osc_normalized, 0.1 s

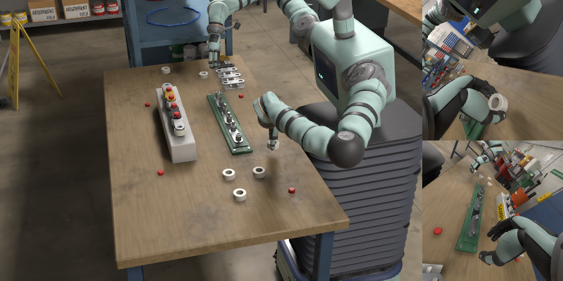R 422 -331 131, 0 0 -100, 47 88 0, 31, tips 13 18 104, 20 61 105, 5 61 105. L 339 138 47, 1 3 -100, 33 94 3, 31, tips 12 -18 104, 20 -61 105, 5 -61 105. Base. Camera 771 1465 936, -15 -83 -53, -98 20 -4

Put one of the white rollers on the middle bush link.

[0.002, -0.002, -0.001, 0.000, 0.000, 0.000, 0.23, 0.000, 0.000, 0.000, 0.000, 0.000, 0.000, 0.000, 0.000, 0.000, 0.040, -0.134, 0.031, 0.015, -0.003, -0.060, 0.60, 0.000, 0.000, 0.000, 0.000, 0.000, 0.000, 0.000, 0.000, 0.000, 0.000, 0.000, 0.000]
